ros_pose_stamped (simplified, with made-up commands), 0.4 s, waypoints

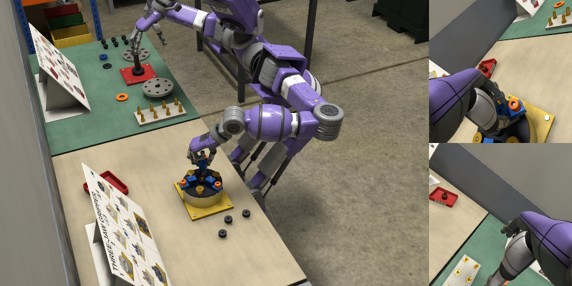R 422 -156 332, 0 0 -100, 100 0 0, 96, tips 15 -12 123, 21 106 124, 4 106 125, -13 107 122. L 424 321 125, 1 0 -100, -83 56 -1, 17, tips 14 -30 124, 24 -62 125, 6 -62 125, -11 -43 56. Base. Camera 888 1447 1211, -32 -70 -64, -90 43 -2
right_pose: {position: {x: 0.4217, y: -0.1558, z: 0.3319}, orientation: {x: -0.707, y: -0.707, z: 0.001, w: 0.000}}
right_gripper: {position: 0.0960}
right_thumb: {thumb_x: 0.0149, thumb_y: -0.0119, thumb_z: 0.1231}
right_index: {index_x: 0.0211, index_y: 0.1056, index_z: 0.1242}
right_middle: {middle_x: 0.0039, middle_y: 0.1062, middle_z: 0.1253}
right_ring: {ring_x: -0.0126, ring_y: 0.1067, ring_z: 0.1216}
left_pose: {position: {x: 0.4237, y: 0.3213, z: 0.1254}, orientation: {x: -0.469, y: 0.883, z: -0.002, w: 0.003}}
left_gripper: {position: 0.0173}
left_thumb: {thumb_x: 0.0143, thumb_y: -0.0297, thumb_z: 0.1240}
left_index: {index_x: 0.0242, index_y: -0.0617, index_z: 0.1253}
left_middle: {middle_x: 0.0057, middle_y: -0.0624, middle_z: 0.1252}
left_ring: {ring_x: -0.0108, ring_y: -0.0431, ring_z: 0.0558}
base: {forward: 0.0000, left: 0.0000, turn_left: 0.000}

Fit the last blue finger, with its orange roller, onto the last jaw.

right_pose: {position: {x: 0.4217, y: -0.1560, z: 0.3316}, orientation: {x: -0.707, y: -0.707, z: 0.000, w: 0.000}}
left_pose: {position: {x: 0.4236, y: 0.3206, z: 0.1153}, orientation: {x: -0.476, y: 0.879, z: -0.002, w: 0.003}}
left_gripper: {position: 0.0035}
left_thumb: {thumb_x: 0.0173, thumb_y: -0.0538, thumb_z: 0.1155}
left_index: {index_x: 0.0218, index_y: -0.0493, index_z: 0.1212}
left_middle: {middle_x: 0.0056, middle_y: -0.0494, middle_z: 0.1192}
base: {forward: 0.0002, left: -0.0003, turn_left: 0.000}
